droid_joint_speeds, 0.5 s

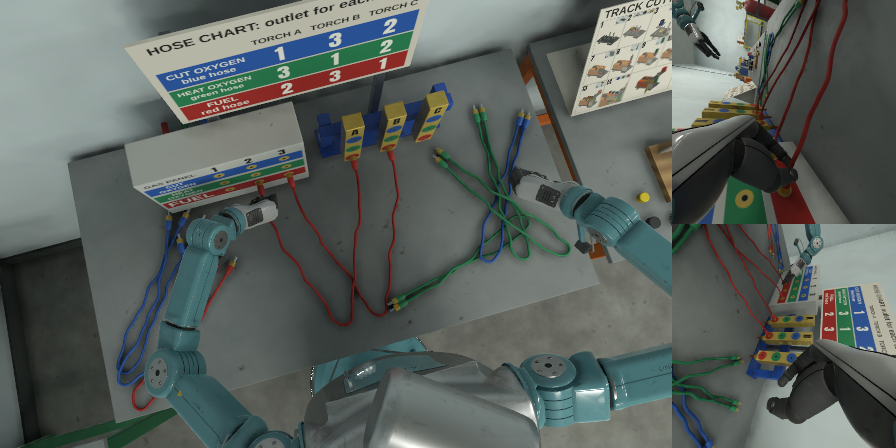R joints 37 105 -34 127 89 -29 -42, 449 -392 253, 57 -30 -77, 46 89 0, 10, tips 15 29 124, 15 65 125, 7 44 74. L joints 53 40 -49 85 82 -53 -83, 587 177 82, 58 -5 -81, 9 100 0, 0, tips 15 -37 124, 16 -58 126, 6 -44 71. Torso joints 349. Base. Camera 264 85 1274, 18 -5 -98, -26 -96 0

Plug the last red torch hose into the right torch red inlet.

[0.00, -0.01, 0.00, 0.00, 0.00, 0.00, 0.00, 0.89, 0.000, 0.000, 0.000, 0.000, 0.000, 0.000, 0.000, 0.000, 0.000, 0.00, 0.00, 0.00, -0.01, 0.00, 0.00, 0.00, 0.90, 0.000, 0.007, 0.001, 0.000, -0.002, -0.001, 0.000, 0.000, 0.000, 0.000, 0.000, 0.000, 0.000]
